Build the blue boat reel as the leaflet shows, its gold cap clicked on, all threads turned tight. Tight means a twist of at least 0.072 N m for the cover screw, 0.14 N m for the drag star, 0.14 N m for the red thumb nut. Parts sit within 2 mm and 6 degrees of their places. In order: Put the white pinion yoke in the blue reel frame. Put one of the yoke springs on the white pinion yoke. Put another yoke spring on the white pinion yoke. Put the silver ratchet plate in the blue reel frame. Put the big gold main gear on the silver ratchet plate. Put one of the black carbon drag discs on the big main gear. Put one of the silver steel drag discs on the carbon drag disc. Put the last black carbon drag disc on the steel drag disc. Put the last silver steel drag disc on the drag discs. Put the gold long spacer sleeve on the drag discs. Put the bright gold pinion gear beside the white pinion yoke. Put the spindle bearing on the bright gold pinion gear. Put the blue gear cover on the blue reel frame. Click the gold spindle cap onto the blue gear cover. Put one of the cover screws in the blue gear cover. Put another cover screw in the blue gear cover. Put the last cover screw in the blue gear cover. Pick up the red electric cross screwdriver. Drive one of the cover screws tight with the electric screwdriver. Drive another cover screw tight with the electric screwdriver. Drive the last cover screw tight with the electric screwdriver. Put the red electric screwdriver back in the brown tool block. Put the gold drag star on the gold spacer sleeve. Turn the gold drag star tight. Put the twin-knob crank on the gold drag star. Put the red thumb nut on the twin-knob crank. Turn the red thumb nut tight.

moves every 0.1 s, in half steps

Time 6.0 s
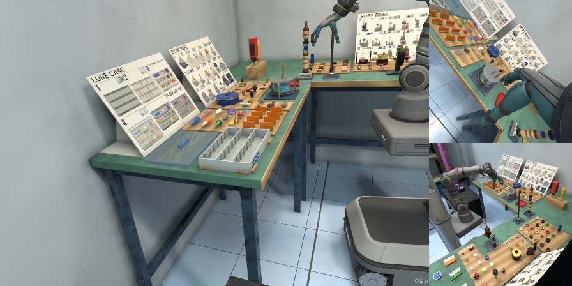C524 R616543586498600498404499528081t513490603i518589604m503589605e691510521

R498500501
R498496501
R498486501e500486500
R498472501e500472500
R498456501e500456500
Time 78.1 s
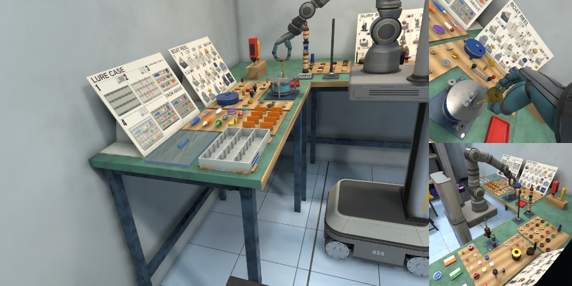C524 R573557601498600496411500545031t513517604i520561605m505560605e663472570

R499500498499498498500
hold
R498500501
hold
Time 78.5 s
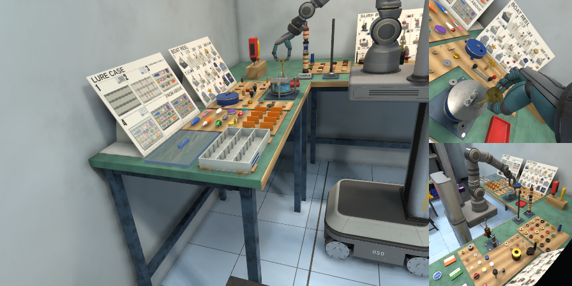C524 R573557601498600495410500544031t513517604i520561605m505560605e663472570

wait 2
R501502502
R499504503
R499506503
R499508503
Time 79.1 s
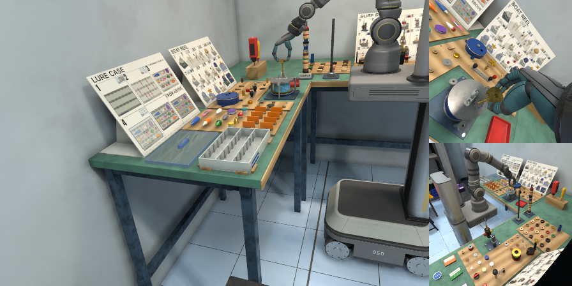C524 R573558601498600495410501544031t513517604i520561605m505560605e662472570

hold
R501506502
R500504500
R500504500
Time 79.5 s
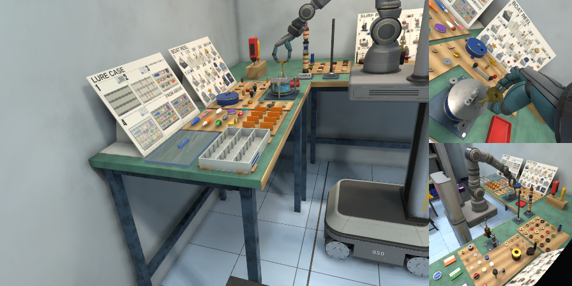C524 R573559601498600495410501544031t513517604i520561605m505560605e662472570

R500504500
R498504501
R499504503
R499504503
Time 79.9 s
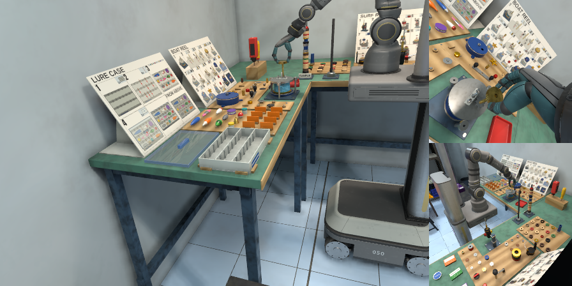C524 R573560601498600495410501544031t513517604i520561605m505560605e661472570

hold
hold
R500500500
hold
hold
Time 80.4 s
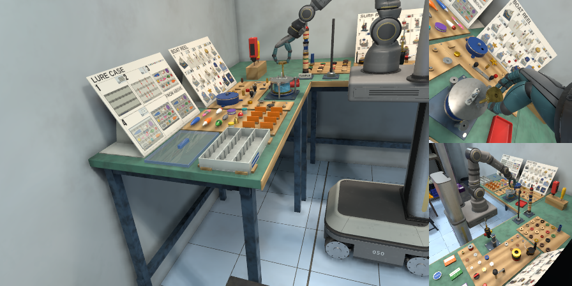C524 R573560601498600495410501544031t513517604i520561605m505560605e661472570

hold
R499516503
R499534503
R499558503
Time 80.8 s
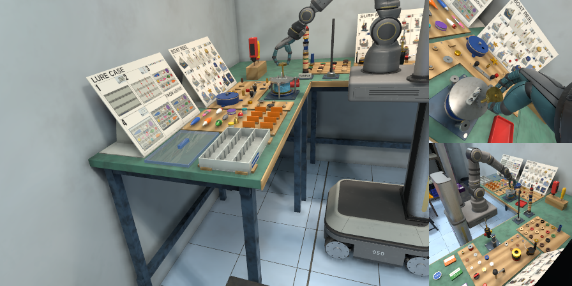C524 R573563601498600495410501544031t513517604i520561605m505560605e660472571

R498570501
R500568500
R500560500t501511498i500495499m500496499
R501540502t500504500i500498500m500499500
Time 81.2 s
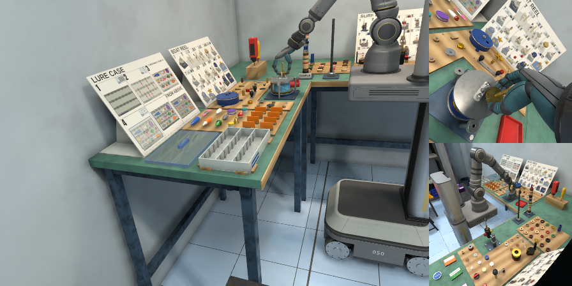C524 R573573601498600495410501544031t513517604i520561605m505560605e653474573

Rt500499500i500501500m500501500
Rt500499500i500501500m500501500
Rt500498500i500502500m500502500
Rt500498500i500502500m500503500
Rt500494500i500506500m500506500
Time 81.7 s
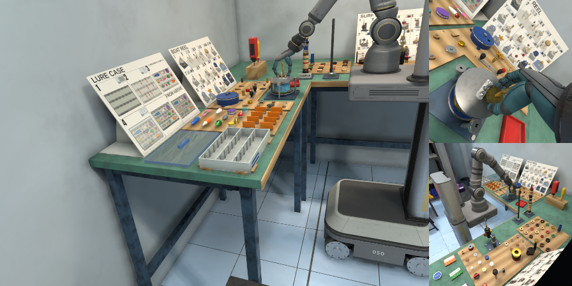C524 R573575601498600495410501544036t513514605i520563605m505563605e651474574

Rm500506500
Rt500496500
Ri500502500
Rm500501500
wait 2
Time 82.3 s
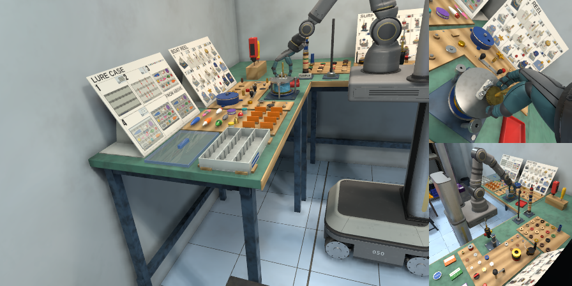C524 R573575601498600495410501544047t512509605i520569605m505569605e651474574

R494476492498502501500
R488456479498506501500
R475446449495510503500
R465454420493516505500
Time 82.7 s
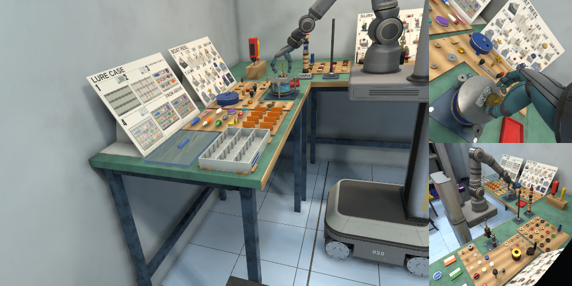C524 R571569597497600494411500546047t512509605i520569605m505569605e654474571

R453478399492520506500
R446504389490522507500
R444530386488524508500
R444550386488524508500
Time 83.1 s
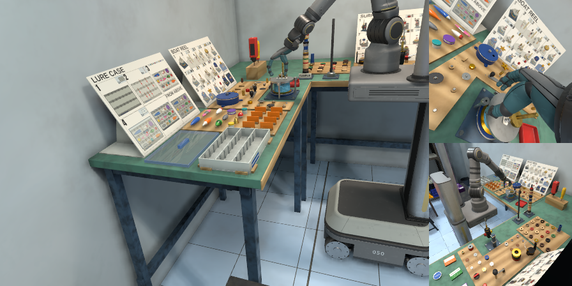C524 R563570580493599490417501556047t512509605i520569605m505569605e651474565

R445562387490524510500
R447568391490524510500
R449572394490524510500
R453572399490524510500
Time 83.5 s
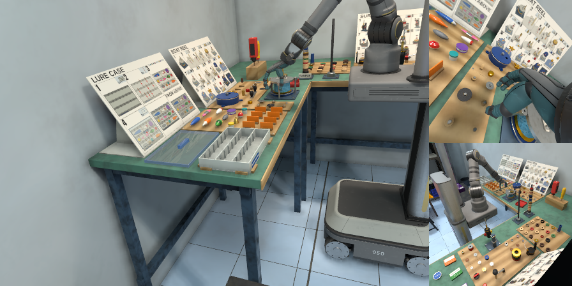C524 R555581563488598486425500567047t512509605i520569605m505569605e640481550

R461568415491520508500
R470560435495514506500e467556430
R481542462496508505500e478538457
hold
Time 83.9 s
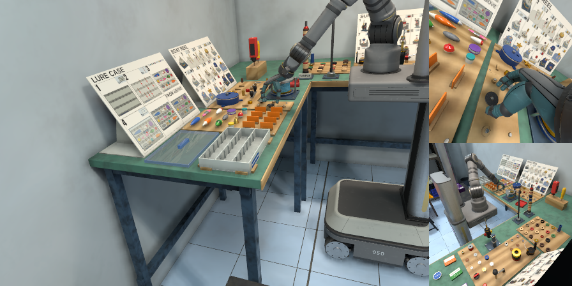C524 R550590553483597484431500572047t512509605i520569605m505569605e634490538

hold
hold
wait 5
R501500504
hold
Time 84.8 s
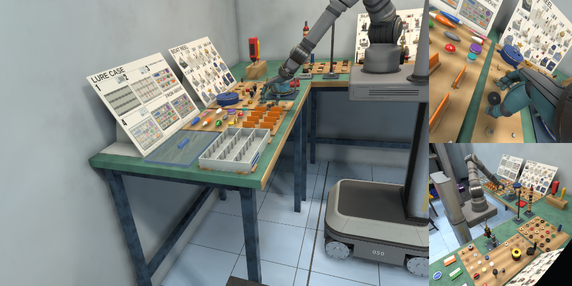C524 R550590553483597483431500572047t512509605i520569605m505569605e633491537

hold
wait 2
Rt500499500i499503500m500497499
Rt500493501i497509501m499483491
Rt500486500i495516500m499471476
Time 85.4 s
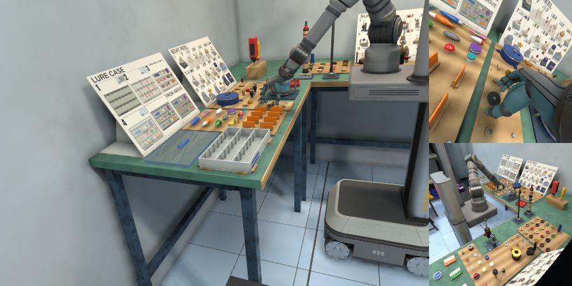C524 R550590553483597484431500572049t512505605i519575606m505559601e633491537

Rt500483498i495517498m500472463
Rt500487498i495511498m501483469
hold
Rm500498494
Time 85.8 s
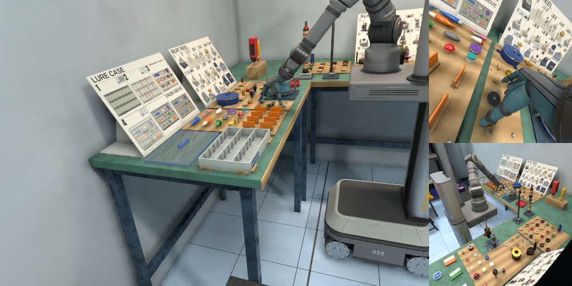C524 R550590553483597484431500572059t512490603i513588604m505536566e633491537

Rm500500496
Ri500501500
Rt501506501i500493501
R499502503t501510499i500487495
R499508503t500512494m500500499
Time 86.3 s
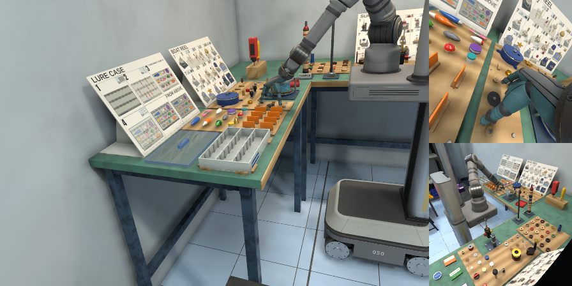C524 R550591553483597484431500572052t513495604i513582606m505536563e633491537

R499514503t500513488i500490489
R501516502t500511488i500492489
R500516500t500507495i500497497
R500516500t500503500i500497499m500500499
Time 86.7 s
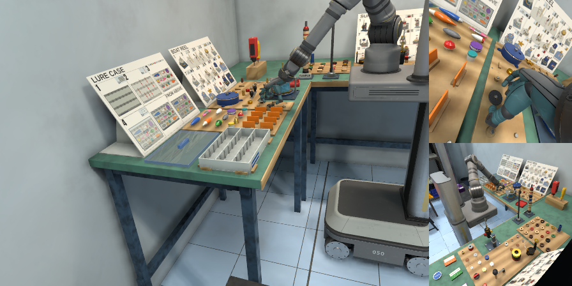C524 R550593553483597483431500572031t513509593i513569594m505536562e632493536

R499514503t500502498i500499498m500501500
R499510503t500500499i500500499
Rt500503499i500497500m500500499
Rt500500498i500500498m500500501
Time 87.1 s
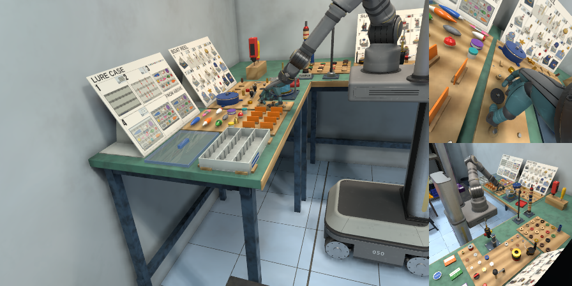C524 R550595553483597484431500572030t513511592i513569594m505537562e632494534

Rt500499499i500501499m500499500
Rt500502499i500499499m500500499
Rt500501499i500500499m500500501
Rt500503499i500500499m500500501
R501500502t500505499i500497499m500500499
Rt500499500i500499500m500500499
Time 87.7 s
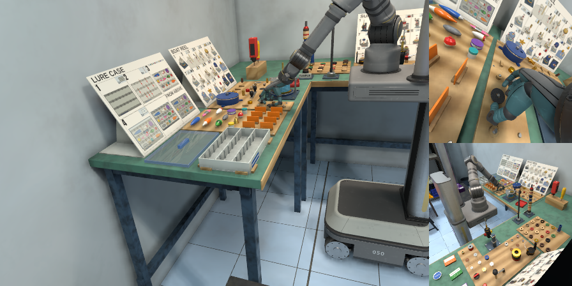C524 R550595553483597484431500572026t513514590i513568592m505536563e632494534

R501502502i500499500m500501500
Rt500497500m500500501
hold
R498500501
hold
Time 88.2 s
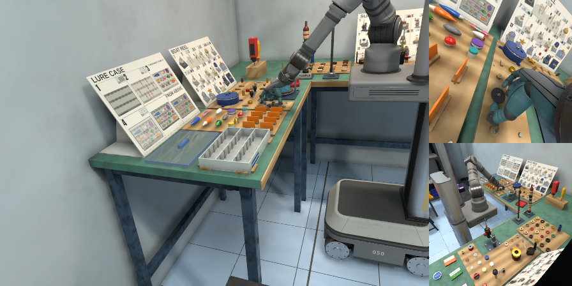C524 R550595553483597483431500572027t513512590i513567592m505537562e632495534

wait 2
Rt500502500i500497500
Rt500505500i500495500
hold
Ri501495500
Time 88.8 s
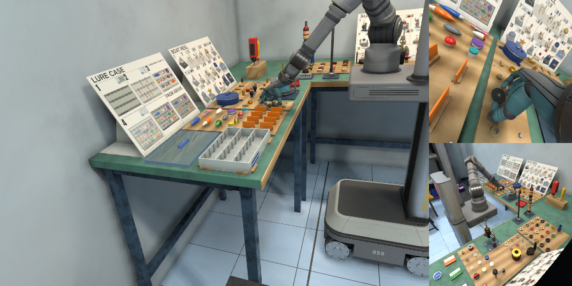C524 R550595553483597484431500572022t513515590i513563592m505537562e632495534

Ri501495500
Ri501495500
Rt500496500i501495500
Ri500495500
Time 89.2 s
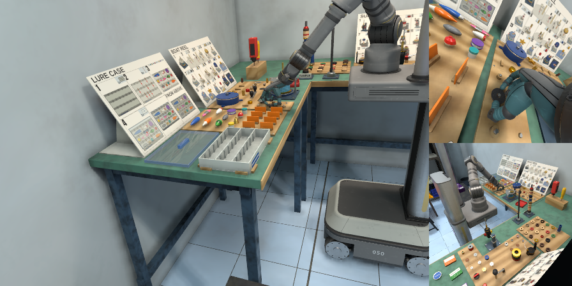C524 R550595553483597484431500572018t513516591i515557592m505537562e632495534

Ri500495500
Rt500504500i500498499
Rt501507499i501497498m500500497
Ri501496497
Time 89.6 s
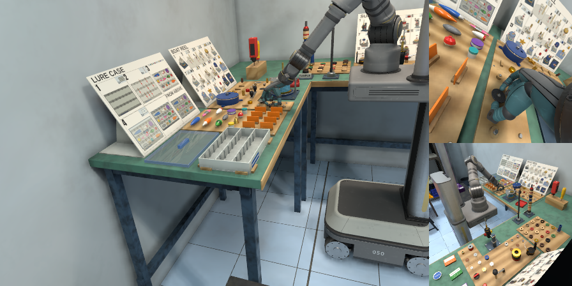C524 R550595553483597484431500572017t513517591i514556592m505537562e632495534

Rt501506499i501495498
Ri501494498m500500497
hold
Rm500500497
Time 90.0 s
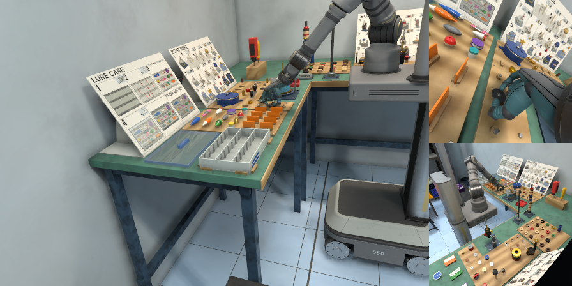C524 R550595553483597483431500572014t514520590i515556592m505537558e632495534

Rt499502499m500500497
hold
hold
R501492502m500500498
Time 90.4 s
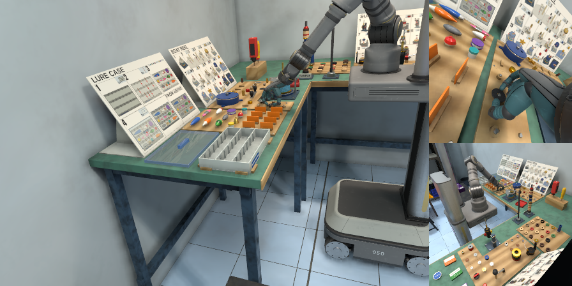C524 R550595553483597484431500572014t514520590i515556593m505537555e632495534

R502482503
R507462514500498500500
R513442530500494500500m500501499
R522428550500490500500
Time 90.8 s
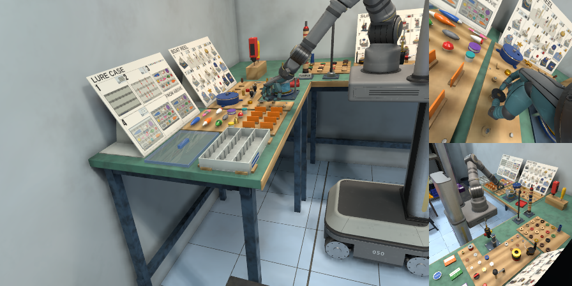C524 R551589555483597483430500571014t514520590i515556593m505537553e634491537

R532420568500486500500
R537418579500482500500
R540418584500480500500
R541418586500480500500
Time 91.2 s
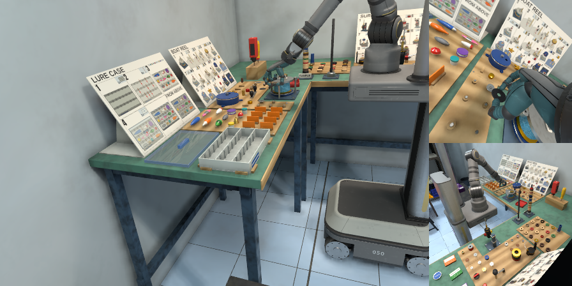C524 R556577567484597482423500564015t514520590i515556593m505538553e641481549

R541420586500482500500
R540422584500482500500
R540424584500482500500
R539432585502482499500
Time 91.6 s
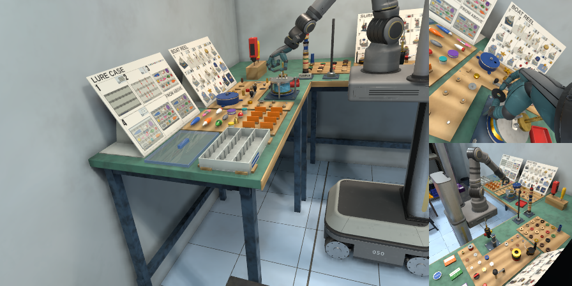C524 R562565579486597480418500557015t514520590i515556593m505538553e653474566

R540440587502482499500
R542454590502482499500
R544470596500480500500
R540490591500482500500
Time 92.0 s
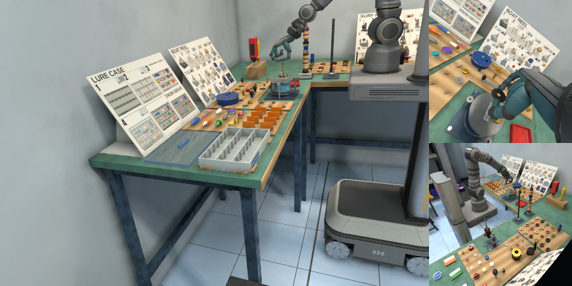C524 R569558593489597479413500549014t514520590i515556593m505538553e661472570

R532510575499486503500
R521520551501490502500
R511518531
hold
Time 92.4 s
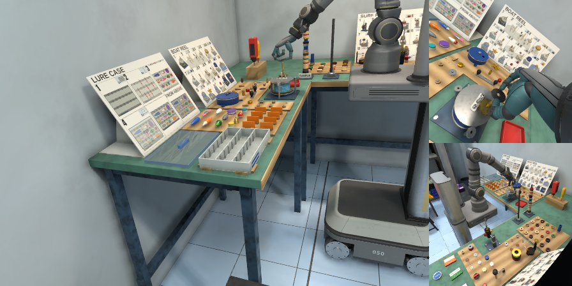C524 R573560601489597479410499544015t514520590i515556593m505538553e661472571

hold
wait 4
R500502500
R499502498
hold
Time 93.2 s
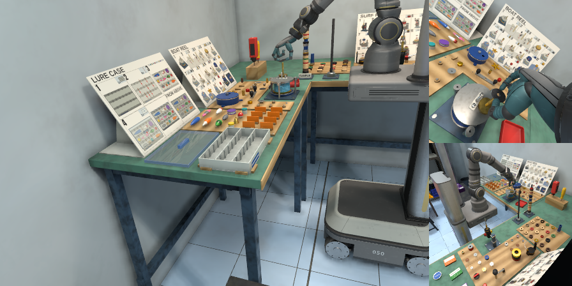C524 R573561601489597479410499544015t514520590i515556593m505538553e660472571

hold
hold
R500500500
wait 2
R500502500496500505500
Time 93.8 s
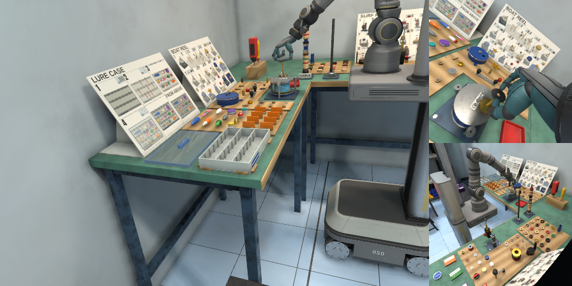C524 R573561601489597479410499544015t514520590i515556593m505538553e660472571

R504506502494500516500
R503508505493500522500
hold
R501504504t498501500i501493496
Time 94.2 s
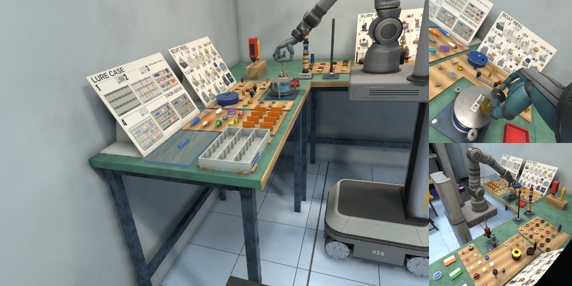C524 R573562601480595476411493544015t514520590i515556593m505538553e660472572

hold
R499504503
hold
R499504503
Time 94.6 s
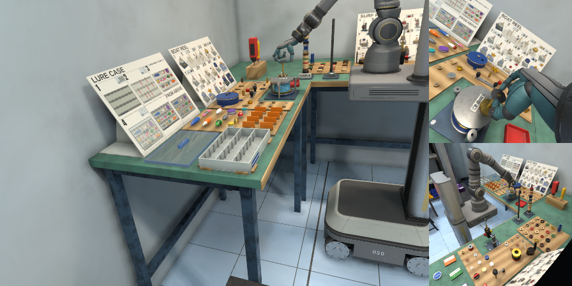C524 R573563601480595476411492544015t513519591i514556592m505538553e660472572

hold
R500504500
R500500500
hold
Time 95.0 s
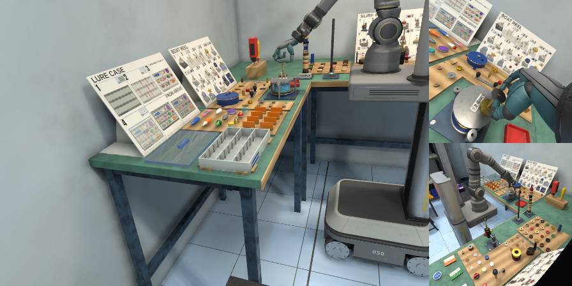C524 R573563601479595476411492544015t513519591i515556592m505538553e660472572

hold
Rt500503498
hold
hold
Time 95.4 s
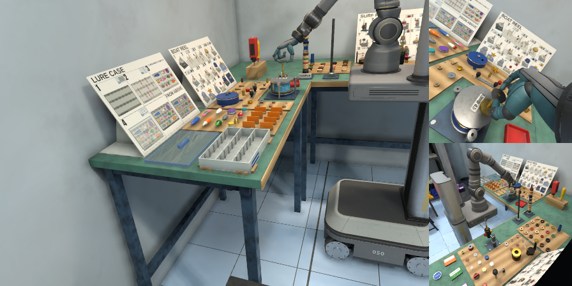C524 R573563601480595476411492544015t513520591i514556592m505538553e660472572

hold
R498498501
R498496501501500504500
R500496500505500514500
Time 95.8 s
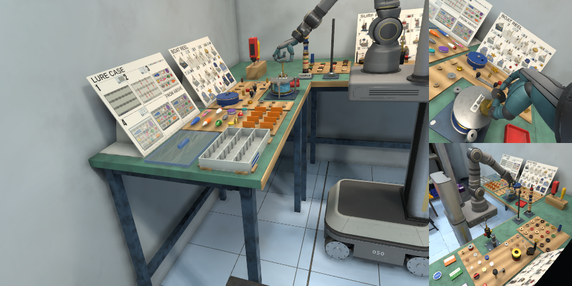C524 R573562601479595476411491544015t514520591i514556592m505538553e660472572

R501498502509502520500
hold
R501502504507502510500
hold
